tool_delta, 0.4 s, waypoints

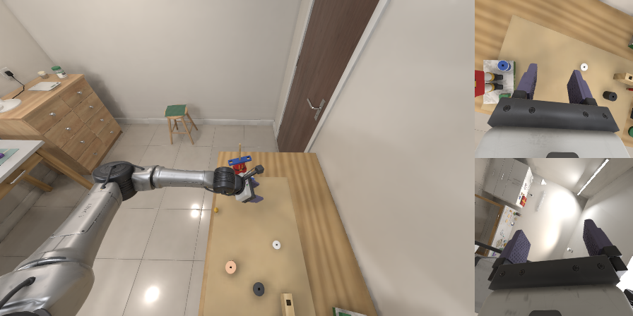R 83 -156 -465, -81 20 -56, 15 -84 -52, 94. L 76 587 296, 70 71 11, 15 0 -99, 54. Base. Head 25 51. Camera 832, 0 78 63, 100 0 0

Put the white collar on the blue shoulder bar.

R500500500 L487618606492500508500 B500500500
